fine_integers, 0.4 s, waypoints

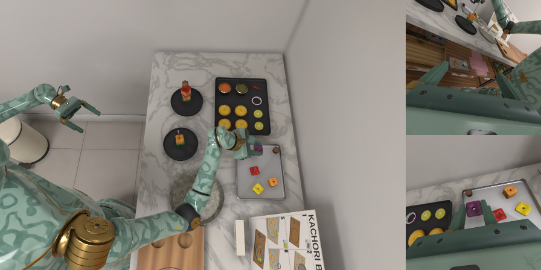R 595 -541 100, 37 -69 -62, -88 -47 -1, 34. L 415 149 68, -3 -94 -33, -92 -10 39, 110. Base. Camera 182 -487 1039, 36 16 -92, 43 -90 1
59542,-54117,10018,21248,-12894,10402,3424,41526,14888,6790,16446,-11037,7404,11000,0,0,0

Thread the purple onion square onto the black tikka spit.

57871,-49523,12050,23738,-9765,11528,3023,41530,14888,6788,16458,-11039,7414,11000,-6,-14,0
